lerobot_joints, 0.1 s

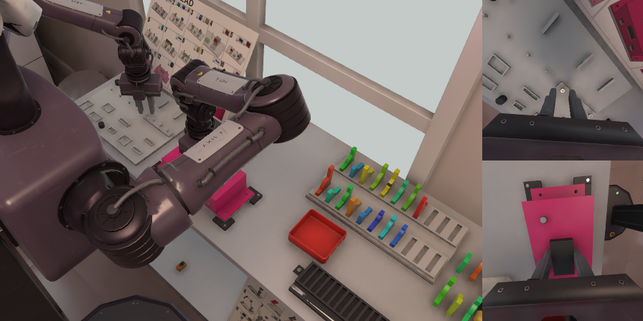R joints 102 9 -116 100 -65 7 89, 417 4 89, 0 0 -100, -100 -2 0, 40. L joints 101 54 -125 100 -63 1 -5, 464 304 48, 0 0 -100, 65 -76 0, 23. Torso joints 820. Base. Camera -73 -594 1038, 46 44 -77, 69 -73 0
{"right_j1.pos": 101.7, "right_j2.pos": 9.1, "right_j3.pos": -115.8, "right_j4.pos": 99.7, "right_j5.pos": -64.6, "right_j6.pos": 7.5, "right_j7.pos": 88.6, "right_grip.pos": 36, "left_j1.pos": 100.8, "left_j2.pos": 54.4, "left_j3.pos": -125.4, "left_j4.pos": 99.9, "left_j5.pos": -62.6, "left_j6.pos": 1.4, "left_j7.pos": -5.4, "left_grip.pos": 21, "t1.pos": 820.1, "forward.pos": 0.0, "left.pos": 0.0, "turn_left.pos": 0.0}

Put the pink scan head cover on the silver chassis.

{"right_j1.pos": 102.2, "right_j2.pos": 9.3, "right_j3.pos": -115.5, "right_j4.pos": 100.0, "right_j5.pos": -64.9, "right_j6.pos": 7.8, "right_j7.pos": 88.6, "right_grip.pos": 0, "left_j1.pos": 100.7, "left_j2.pos": 54.4, "left_j3.pos": -125.4, "left_j4.pos": 99.9, "left_j5.pos": -62.5, "left_j6.pos": 1.4, "left_j7.pos": -5.4, "left_grip.pos": 21, "t1.pos": 820.2, "forward.pos": -0.1, "left.pos": 0.2, "turn_left.pos": 0.0}
